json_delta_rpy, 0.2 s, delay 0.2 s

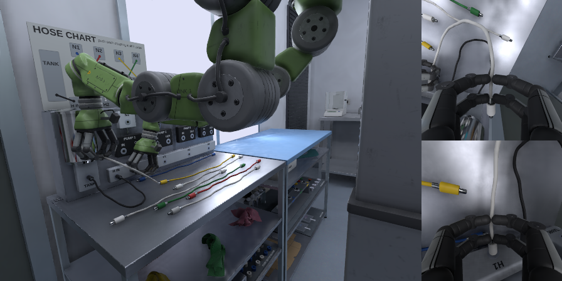R 637 58 890, 4 33 -94, 3 94 33, 0, tips 19 -9 131, 18 8 130, -18 9 130, -18 -9 130. L 550 238 1012, 1 0 -100, -33 94 0, 1, tips 18 7 131, 18 -10 131, -18 -10 130, -18 9 130. Base. Camera -96 490 1163, 63 -75 -18, -77 -63 -5

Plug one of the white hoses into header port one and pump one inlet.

{"right": {"thumb": {"thumb_x": 0.0, "thumb_y": -5.9, "thumb_z": 3.4}, "index": {"index_x": 0.0, "index_y": 8.8, "index_z": 5.9}, "middle": {"middle_x": 0.0, "middle_y": 8.6, "middle_z": 5.9}, "ring": {"ring_x": 0.0, "ring_y": -8.9, "ring_z": 5.7}}, "left": {"grip": 0.00}}
